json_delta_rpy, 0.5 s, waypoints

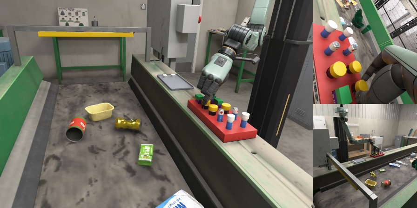R 569 375 268, 20 -15 -97, 77 64 5, 14, tips 20 33 148, 20 79 150, 8 54 78, -14 50 70. Base. Camera 997 1055 590, -29 -86 -41, -95 30 5

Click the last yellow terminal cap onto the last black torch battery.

{"arm": {"position": {"x": 0.0, "y": 0.1, "z": -0.5}, "rotation": {"roll": 0.1, "pitch": 0.0, "yaw": 0.0}, "grip": 0.17, "thumb": {"thumb_x": -0.3, "thumb_y": -4.7, "thumb_z": 0.1}, "index": {"index_x": -0.9, "index_y": 4.3, "index_z": 0.1}, "middle": {"middle_x": 0.0, "middle_y": -0.1, "middle_z": -0.6}, "ring": {"ring_x": 0.0, "ring_y": 0.1, "ring_z": -0.4}}, "base": {"forward": -0.2, "left": 0.0, "turn_left": 0.0}}
